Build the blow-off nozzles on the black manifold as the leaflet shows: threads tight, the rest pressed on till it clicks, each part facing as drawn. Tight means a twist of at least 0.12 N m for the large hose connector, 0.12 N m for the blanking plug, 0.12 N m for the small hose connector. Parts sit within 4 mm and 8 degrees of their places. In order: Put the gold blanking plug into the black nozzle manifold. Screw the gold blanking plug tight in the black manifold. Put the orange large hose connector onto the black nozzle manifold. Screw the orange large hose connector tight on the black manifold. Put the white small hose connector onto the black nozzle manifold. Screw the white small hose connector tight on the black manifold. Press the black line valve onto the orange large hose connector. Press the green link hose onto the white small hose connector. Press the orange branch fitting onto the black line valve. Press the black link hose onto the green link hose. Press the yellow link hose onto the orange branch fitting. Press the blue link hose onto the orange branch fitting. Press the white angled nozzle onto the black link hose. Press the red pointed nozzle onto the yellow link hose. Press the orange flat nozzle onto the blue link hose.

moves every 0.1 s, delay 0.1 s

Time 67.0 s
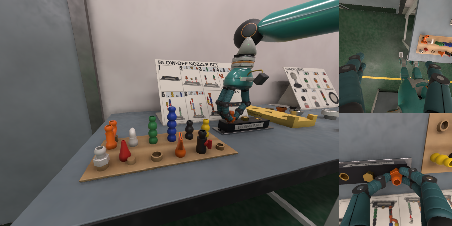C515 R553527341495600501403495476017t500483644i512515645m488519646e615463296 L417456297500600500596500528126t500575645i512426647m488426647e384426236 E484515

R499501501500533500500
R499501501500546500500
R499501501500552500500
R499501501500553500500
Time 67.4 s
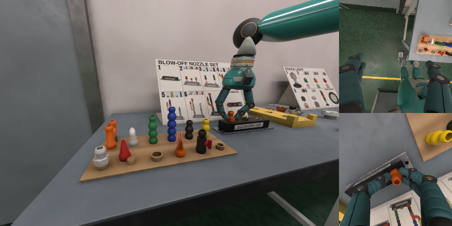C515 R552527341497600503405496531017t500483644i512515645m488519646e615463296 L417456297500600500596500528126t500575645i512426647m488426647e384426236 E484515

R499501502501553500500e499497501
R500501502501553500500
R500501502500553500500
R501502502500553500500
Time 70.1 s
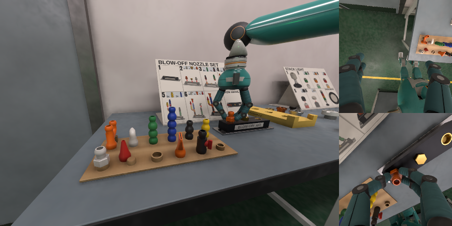C515 R552527342503600497595496469017t500482645i512515646m488519646e611464300 L417456297500600500596500528126t500575645i512426647m488426647e384426236 E484515

R501500499502488503500t500498500i500503500m500503500
R500500499500481501500t500497500i500504500m500504500
R500500499500468500500t500490500i500513500m500511500
R500500500500455500500t500488500i500512501m500509500
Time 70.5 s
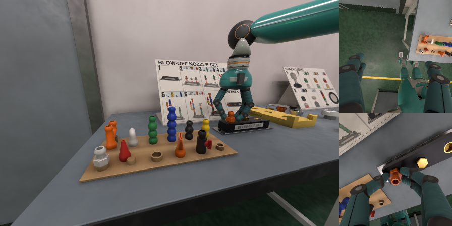C515 R552527341500600500599500487024t500478645i512518646m488521646e613464298 L417456297500600500596500528126t500575645i512426647m488426647e384426236 E484515

R500500500500450500500
R500500500500450500500t500496500
R500500500500450500500i500502500e501498499
R500500500500449500500t500501500
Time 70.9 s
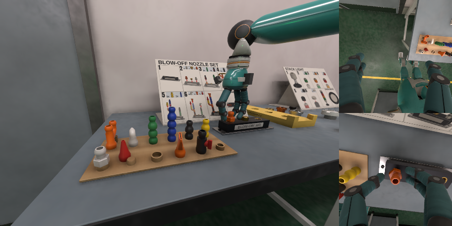C515 R552527341500600500583499555045t500467645i512529647m488530646e613465298 L417456297500600500596500528126t500575645i512426647m488426647e384426236 E484515

R500500500500449500500i500501500
R500501500500449500500
R500500500500449500500
R500500500499449500500e500498500
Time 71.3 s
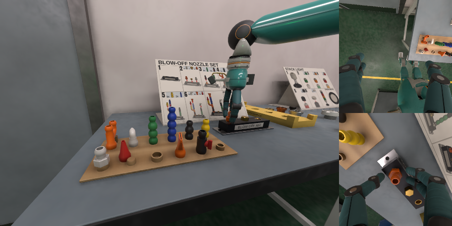C515 R552527341500600501521499598045t500468645i512530646m488530646e613465298 L417456297500600500596500528126t500575645i512426647m488426647e384426236 E484515

R500500500499449500500
R500499501500450500500
R500500500500450500500
R500500500500449500500
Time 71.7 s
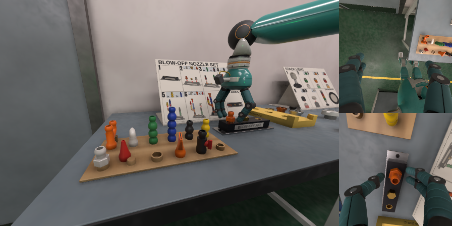C515 R552527341500600500447500585045t500468645i512530646m488530646e613465298 L417456297500600500596500528126t500575645i512426647m488426647e384426236 E484515

R500500500500449500500
R500499500500449500500e500498500
R500499501500449500500
R500500501500449500500
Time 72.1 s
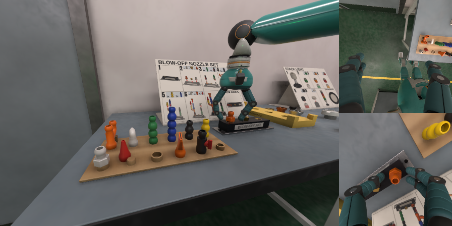C515 R552527341500600500403500523045t500468645i512530646m488530646e613465298 L417456297500600500596500528126t500575645i512426647m488426647e384426236 E484515

R500501500500450500500
R500500499500450500500
R500500500500449500500e501498499
R500500500500449500500
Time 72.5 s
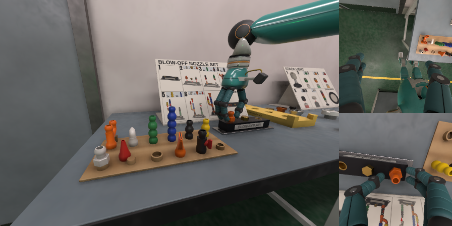C515 R552526341500600500414500449045t500468645i512530646m488530646e613466298 L417456297500600500596500528126t500575645i512426647m488426647e384426236 E484515

R500500500500449500500
R500501499500449500500
R500500500500450500500
R500500500500453500500
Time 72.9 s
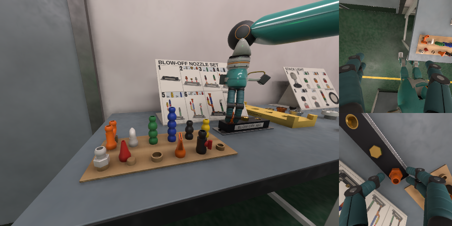C515 R552527341500600500475500403045t500468645i512530646m488530646e613466298 L417456297500600500596500528126t500575645i512426647m488426647e384426236 E484515

R500500500500471500500
R500500500500490500500
hold
hold
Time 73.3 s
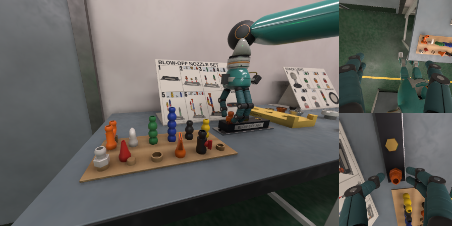C515 R552527341500600499520499402045t500468645i512530646m488530646e613467298 L417456297500600500596500528126t500575645i512426647m488426647e384426236 E484515

Rt500504500i500496500m500497500
Ri500495500m500496500
R501500500t500504500
Rt500504500i500495500m500496500
Rt500504500i500495500m500496500
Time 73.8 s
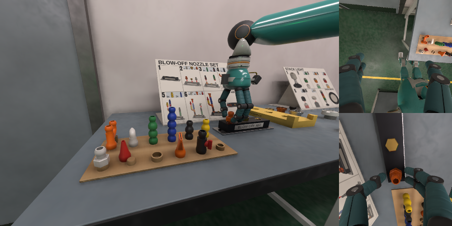C515 R552527341500600499520499402038t500472645i512526646m488527646e613467298 L417456297500600500596500528126t500575645i512426647m488426647e384426236 E484515

Rt500504500m500496500
Rt500504500i500495500m500496500
Rt500504500i500495500m500496500
Rt500504500m500496500
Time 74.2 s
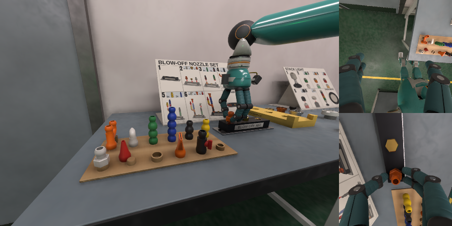C515 R552527341500600499520499402029t500476645i512521646m488523646e613467298 L417456297500600500596500528126t500575645i512426647m488426647e384426236 E484515

Rt500504500i500495500m500496500
Rt500504500i500495500m500496500
Rt500499500i500499500m500496500
Rt500504498i500497498m500497499
Rt500514495i500489496m500490497
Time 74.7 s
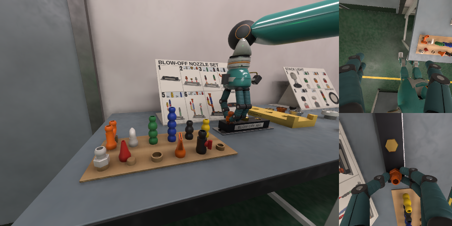C515 R552527341500600499520499402022t500479645i512517647m488519647e613467298 L417456297500600500596500528126t500575645i512426647m488426647e384426236 E484515

Rt500524490i500483493m500484494
Rt500525489i500482493m500482493
R500500500500504500500t500519492i500486495m500485494
R500499499500522500500t500516493i500488495m500486495e501496499
R500499499500542500500
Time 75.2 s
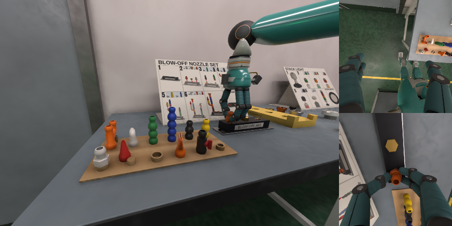C515 R552527341500600499517499402018t500482645i512515646m488518646e613467298 L417456297500600500596500528126t500575645i512426647m488426647e384426236 E484515

R500500499500551500500
R499499500500553500500t500518492i500487495
R499499500500553500500t500520491i500485494m500483493
R500499500500553500500t500522490i500483494m500482493e501497499
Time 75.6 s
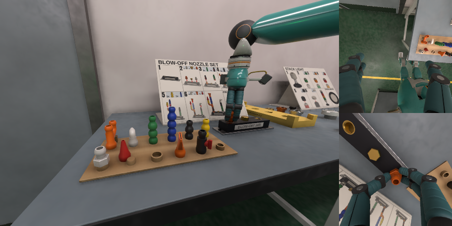C515 R552527341500600500449500414018t500482645i512515646m488518646e613466298 L417456297500600500596500528126t500575645i512426647m488426647e384426236 E484515

R500499501500553500500t500523489i500482493m500481492
R500500501500553499500
R500500501500553500500
R500499501500553500500e501497499
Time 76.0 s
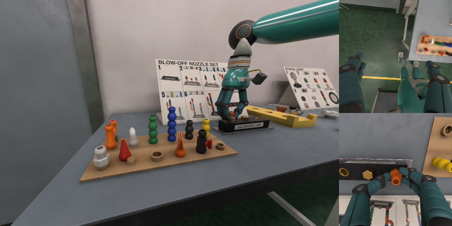C515 R552527341500600500403500477017t500482645i512515646m488518646e613465298 L417456297500600500596500528126t500575645i512426647m488426647e384426236 E484515

R500499501500553500500
R500499502500553499500
R501499502500554500500
R501499502501554500500
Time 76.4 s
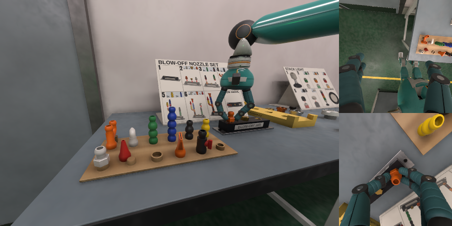C515 R552527341500600499416500554017t500482645i512514646m488518646e613465298 L417456297500600500596500528126t500575645i512426647m488426647e384426236 E484515

R501500502501553499500e500498500
R501500502500553499500
R502499501500553500500
R502500501500553500500
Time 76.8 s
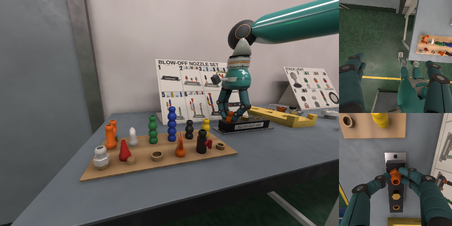C515 R552527341500600500481500598017t500482645i512514646m488518646e613465298 L417456297500600500596500528126t500575645i512426647m488426647e384426236 E484515

R502500501500553500500e501497499
R502499501500553500500
R502499500500553500500
R502500500500554499500
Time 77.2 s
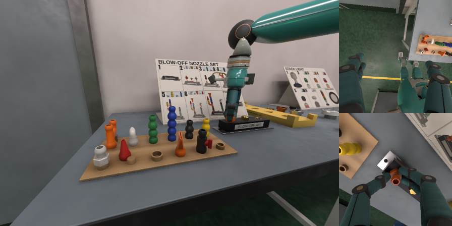C515 R552527341499600500557500582017t500482645i512514646m488518646e613464298 L417456297500600500596500528126t500575645i512426647m488426647e384426236 E484515

R502500500500553499500
R501500499500553500500e499496500
R501500499500553500500
R501500499499549500500
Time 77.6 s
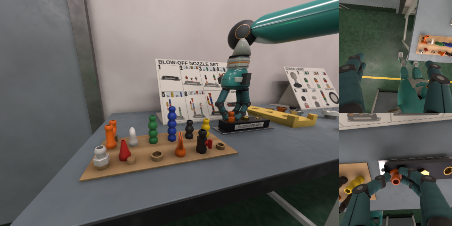C516 R552527341500600501599500515017t500482645i512514646m488518646e613464298 L417456297500600500596500528126t500575645i512426647m488426647e384426236 E484515

R501499499499531500500
R501499499500511500500
hold
hold
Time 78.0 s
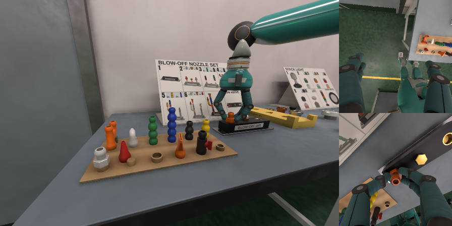C516 R552528341500600500595500468017t500482645i512514646m488518646e613464298 L417457297500600500596500528126t500575645i512426647m488426647e384426236 E484515

R500500499500498500500t500518492i500488495m500485494
R500500499500496500500t500506498i500496499m500495499
R500499499499494500500t500499500i500501500m500501500
R501499498499492500500t500498500i500502500m500502500
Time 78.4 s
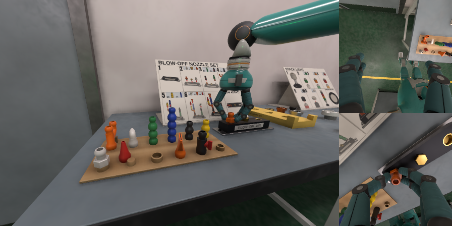C515 R552528341500600501595500470018t500481645i512515646m488518646e613464298 L417457297500600500596500528126t500575645i512426647m488426647e384426236 E484515

R500500499500487500500t500497500i500503500m500504500
R500500499500480500500t500497500i500504500m500504500
R500500499500468500500t500489500i500515500m500511500
R500499499500456500500t500488500m500509500
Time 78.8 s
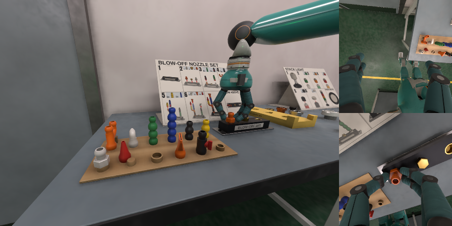C515 R552527341500600500599500489025t500478645i512518646m488521646e613465298 L417457297500600500596500528126t500575645i512426647m488426647e384426236 E484515

R500500500500450500500t500492500i500510500
R500500500500449500500t500498500e500498500
R500500500500449500500
R500499500500449500500
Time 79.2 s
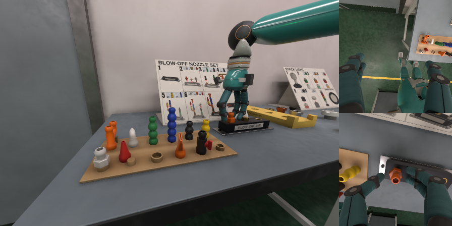C515 R552527341500600500582500557045t500467645i512530647m488530646e613465298 L417457297500600500596500528126t500575645i512426647m488426647e384426236 E484515

R500500500500450500500
R500501500500450500500
R501500500500449500500
R501500500500449500500e501497499
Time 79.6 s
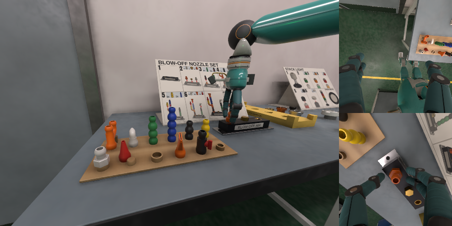C515 R552527341500600500519500598045t500468645i512530647m488530646e613465298 L417456297500600500596500528126t500575645i512426647m488426647e384426236 E484515

R500500500500449500500
R499500500500449500500
R500500500500450500500
R500500500500450500500
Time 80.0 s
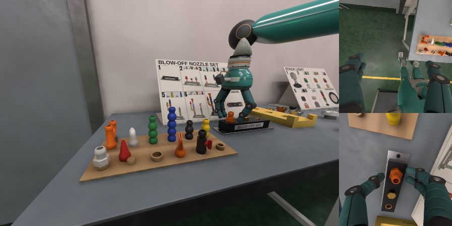C515 R552527341500600500444500583045t500468645i512530647m488530646e613465298 L417456297500600500596500528126t500575645i512426647m488426647e384426236 E484515

R500500500500449500500
R500500500500449500500e500498500
R500500500500449500500
R500499500500449500500
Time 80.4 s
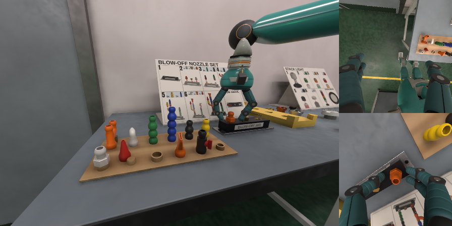C515 R552527341500600500402500521045t500468645i512530647m488530646e613465298 L417456297500600500596500528126t500575645i512426647m488426647e384426236 E484515

R500500500500450500500
R500500500500450500500
R500500501500449500500
R500500501500449499500e500498500
